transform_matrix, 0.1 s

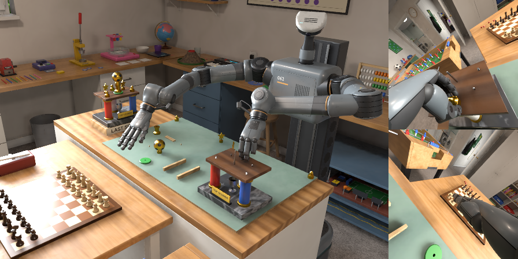R 736 -319 120, 0 0 -100, 97 25 0, 29, tips 59 103 74, 33 143 96, 6 153 101, -22 144 97. L 565 102 174, 3 1 -100, -92 -39 -3, 19, tips 17 -26 123, 25 -62 124, 6 -62 124, -13 -40 66. Base. Camera 1521 832 799, -63 -67 -40, -73 68 2
right matrix: -0.254 0.967 -0.002 0.736 0.967 0.254 0.000 -0.319 0.000 -0.002 -1.000 0.120; gripper: 0.029; thumb: 0.059 0.103 0.074; index: 0.033 0.143 0.096; middle: 0.006 0.153 0.101; ring: -0.022 0.144 0.097
left matrix: 0.391 -0.920 0.029 0.565 -0.920 -0.391 0.008 0.102 0.004 -0.029 -1.000 0.174; gripper: 0.019; thumb: 0.017 -0.026 0.123; index: 0.025 -0.062 0.124; middle: 0.006 -0.062 0.124; ring: -0.013 -0.040 0.066
base: 0.000 0.000 0.000

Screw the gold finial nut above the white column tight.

right matrix: -0.254 0.967 -0.001 0.735 0.967 0.254 -0.001 -0.319 -0.001 -0.001 -1.000 0.121; gripper: 0.028; thumb: 0.058 0.103 0.074; index: 0.033 0.143 0.097
left matrix: -0.017 -0.999 0.029 0.564 -1.000 0.017 -0.005 0.103 0.004 -0.029 -1.000 0.174; gripper: 0.003; thumb: 0.018 -0.044 0.119; index: 0.024 -0.055 0.122; middle: 0.006 -0.054 0.121; ring: -0.013 -0.040 0.064
